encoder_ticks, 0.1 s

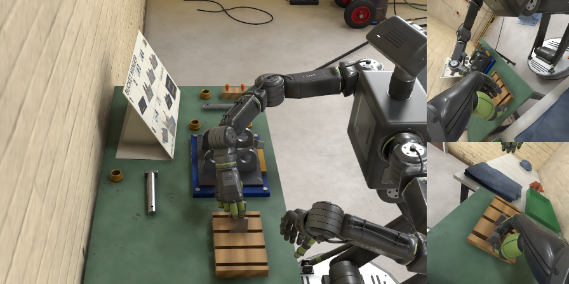R joints 84 -1 -87 59 111 -63 -35, 472 157 899, -16 -1 -99, -2 100 0, 5, tips 15 36 124, 24 56 125, 6 56 125, -10 40 59, -21 40 54. L joints 85 89 -65 97 128 -95 -85, 356 415 1036, 22 -1 -98, 12 99 2, 27, tips 15 -26 124, 21 -68 125, 4 -68 125, -13 -68 121, -27 -70 109. Torso joints 372. Base. Camera 636 1340 2072, -6 -79 -61, -100 4 3
2999,2035,1063,2719,3307,1331,1653,5,15,36,124,24,56,125,6,56,125,-10,40,59,-21,40,54,3010,3065,1308,3157,3506,971,1081,27,15,-26,124,21,-68,125,4,-68,125,-13,-68,121,-27,-70,109,372,0,0,2048

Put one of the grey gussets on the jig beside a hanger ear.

3006,2037,1067,2723,3308,1325,1659,0,17,52,118,22,46,121,5,48,121,-10,41,57,-21,41,52,3010,3065,1308,3158,3506,971,1081,27,15,-26,124,21,-68,125,4,-68,125,-13,-68,121,-27,-70,109,372,0,0,2048
